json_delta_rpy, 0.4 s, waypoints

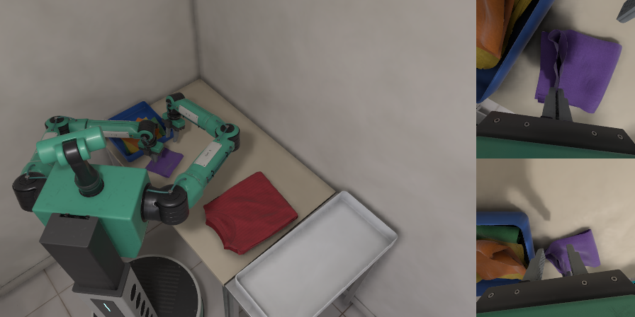R 634 -86 76, -26 17 -95, -54 -84 0, 40. L 512 -24 48, 0 0 -100, -26 -96 0, 3. Base. Camera -599 -552 1543, 61 7 -79, 11 -99 0

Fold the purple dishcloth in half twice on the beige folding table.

{"right": {"position": {"x": -17.8, "y": -29.6, "z": 3.0}, "rotation": {"roll": 0.2, "pitch": 2.3, "yaw": -15.3}, "grip": 0.35}, "left": {"position": {"x": 0.9, "y": 0.2, "z": -0.4}, "rotation": {"roll": -0.1, "pitch": 0.1, "yaw": 0.0}, "grip": 0.05}}
